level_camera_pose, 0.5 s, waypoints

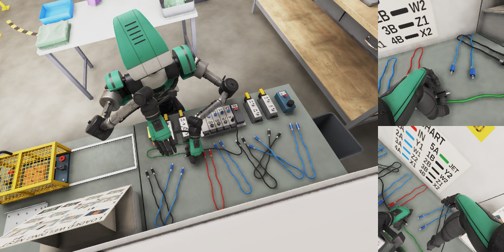R -153 702 298, 0 100 0, 41 0 -91, 96, tips 15 -12 123, 21 106 124, 4 106 125, -13 107 122, -28 104 102. L -94 988 308, -38 91 -14, -37 -1 93, 17, tips 17 -24 106, 17 -70 108, 6 -44 74, -10 -40 66, -21 -39 60. Base. Camera 992, -8 89 45, 100 9 0
R462675324500600500541500409096t500500500i500500500m500500500r500500500l500500500 L477747327462591486463499593017t500500500i500500500m500500500r500500500l500500500 B500500500

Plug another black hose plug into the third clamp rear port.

L477748325463591484458499591017t499500500l499500500
